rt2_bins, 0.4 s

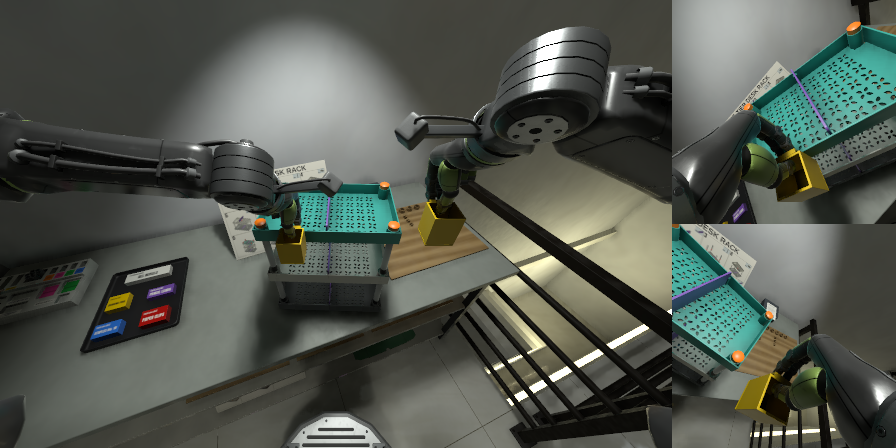R 421 -183 445, 0 -13 -99, 100 0 0, 5, tips 16 36 124, 24 55 126, 6 56 126, -10 43 56, -22 42 51. L 446 92 357, 4 -2 -100, -100 -3 -4, 5, tips 14 -35 124, 24 -54 125, 6 -55 126, -10 -43 56, -22 -42 51. Base. Head 0 43. Camera 106 -1 687, 73 0 -68, 0 -100 0

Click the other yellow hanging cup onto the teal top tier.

0 128 128 128 128 128 128 255 128 128 128 128 128 128 128 128 128 128 128 128 128 128 128 128 128 146 128 128 128 255 128 128 128 128 128 128 128 128 128 128 128 128 128 128 128 128 128 128 128 128
